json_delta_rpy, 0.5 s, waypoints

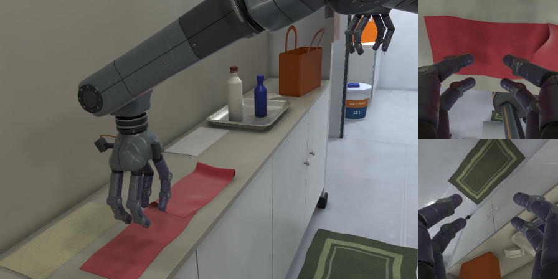R 644 -40 1124, 0 0 -100, 0 100 0, 79, tips 22 -49 176, 22 49 176, -22 49 176, -22 -49 176. L 240 835 919, -1 0 -100, 75 -66 -1, 44, tips 22 32 176, 22 -31 176, -22 -31 176, -22 31 176. Camera -434 884 1320, 89 -26 -36, -31 -95 -7

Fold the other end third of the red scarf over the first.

{"right": {"position": {"x": 0.1, "y": 0.4, "z": -0.7}, "grip": 0.53, "thumb": {"thumb_x": 0.0, "thumb_y": -0.3, "thumb_z": 0.0}, "index": {"index_x": 0.0, "index_y": 0.5, "index_z": -0.3}, "middle": {"middle_x": 0.0, "middle_y": 0.5, "middle_z": -0.3}, "ring": {"ring_x": 0.0, "ring_y": -0.5, "ring_z": -0.3}}, "left": {"position": {"x": -47.6, "y": 59.6, "z": -5.7}, "rotation": {"roll": -0.1, "pitch": 0.1, "yaw": -3.3}, "thumb": {"thumb_x": 0.0, "thumb_y": 0.1, "thumb_z": 0.0}, "index": {"index_x": 0.0, "index_y": -0.3, "index_z": -0.1}, "middle": {"middle_x": 0.0, "middle_y": -0.3, "middle_z": -0.1}, "ring": {"ring_x": 0.0, "ring_y": 0.3, "ring_z": -0.1}}}
